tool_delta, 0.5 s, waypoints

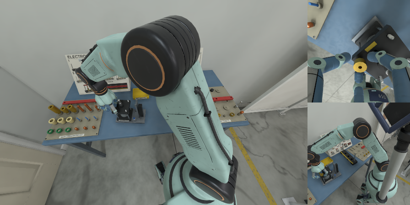R -242 510 320, 2 100 -3, 98 -1 22, 36, tips 0 -25 146, 23 14 147, -22 13 147. Base. Head -24 54. Camera 1520, 0 81 58, 100 0 0

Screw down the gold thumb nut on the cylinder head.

R498502500500501461499t500500500i500500500m500500500
